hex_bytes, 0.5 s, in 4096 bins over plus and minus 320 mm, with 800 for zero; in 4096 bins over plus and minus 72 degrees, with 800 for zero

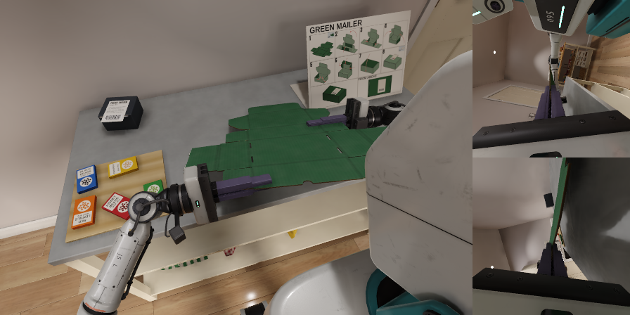R 221 524 538, -99 5 -11, 9 93 -36, 3. L 52 438 277, 98 -3 20, 9 95 -31, 3. Base. Camera 624, -2 78 62, 100 3 0

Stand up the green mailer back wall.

8227828347ED7E46A6F887D57A17EB7B37E9633F75800800800
